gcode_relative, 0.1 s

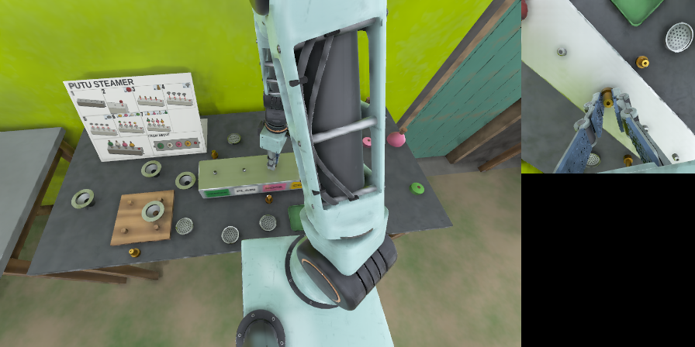R 374 57 923, 0 0 -100, -88 47 0, 17. Base. Head -4 60. Camera -15 130 1531, 50 -4 -87, -8 -100 0

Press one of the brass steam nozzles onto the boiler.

G91 G1 X0.0 Y0.0 Z-2.1 A0.0 B0.0 C0.0 S7.7
